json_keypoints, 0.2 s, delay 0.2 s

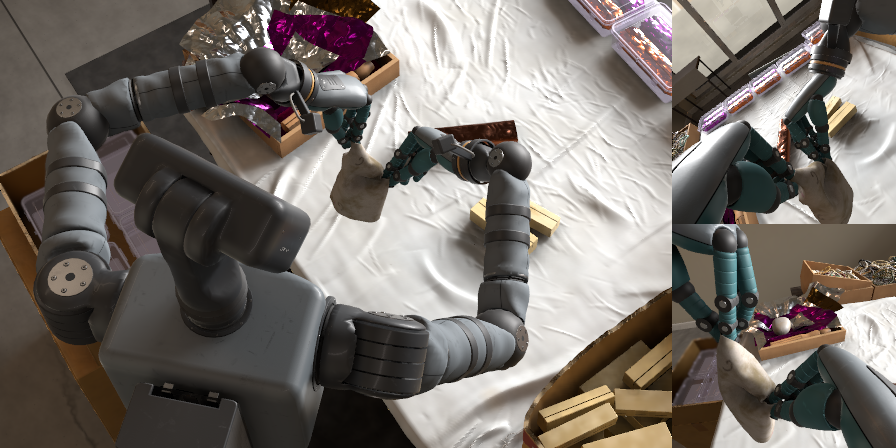R 492 -102 176, -28 63 -72, 91 41 1, 0, tips 15 40 126, 23 52 126, 4 50 126, -13 47 122, -28 49 109. L 492 -40 258, -5 -8 -100, -67 75 -2, 0, tips 15 -38 125, 21 -50 125, 4 -47 126, -13 -47 122, -27 -49 109. Camera -466 -324 1605, 51 17 -85, 23 -97 -6
{"right": {"points": [525.8, -177.5, 262.7, 483.0, -105.9, 175.9, 501.2, -97.6, 176.0], "thumb": [14.6, 40.0, 126.2], "index": [22.7, 51.8, 126.1], "middle": [4.0, 50.2, 126.4], "ring": [-12.5, 47.2, 122.0], "little": [-28.0, 49.1, 109.4]}, "left": {"points": [498.3, -30.2, 377.6, 485.0, -32.4, 257.9, 498.4, -47.3, 258.4], "thumb": [14.9, -38.2, 125.4], "index": [21.5, -49.5, 125.3], "middle": [4.0, -47.2, 125.6], "ring": [-12.5, -47.3, 121.9], "little": [-27.2, -49.0, 109.4]}}

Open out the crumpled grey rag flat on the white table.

{"right": {"points": [527.7, -174.4, 255.3, 482.9, -102.1, 170.1, 501.4, -93.5, 170.1], "thumb": [15.4, 53.9, 122.4], "index": [20.9, 43.0, 123.2], "middle": [3.8, 46.4, 124.7], "ring": [-12.5, 47.1, 122.0]}, "left": {"points": [491.9, -43.7, 385.5, 485.1, -36.8, 265.5, 498.0, -52.1, 265.5], "thumb": [16.0, -51.2, 120.7], "index": [20.4, -42.5, 122.7], "middle": [3.8, -44.4, 123.5], "ring": [-12.5, -47.7, 122.0], "little": [-27.1, -49.6, 109.4]}}
